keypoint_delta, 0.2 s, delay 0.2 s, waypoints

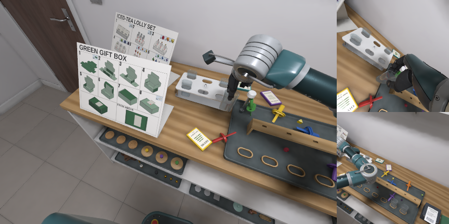R 222 375 381, 5 100 -3, 39 1 92, 23, tips 14 24 124, 24 61 126, 6 63 125, -10 43 56, -22 41 51. Base. Head 15 52. Camera 1448, 0 79 62, 100 0 0

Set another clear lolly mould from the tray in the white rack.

R454497612505501516494501489t502518496i498489496m499493497r500500500l501499501 B500500500
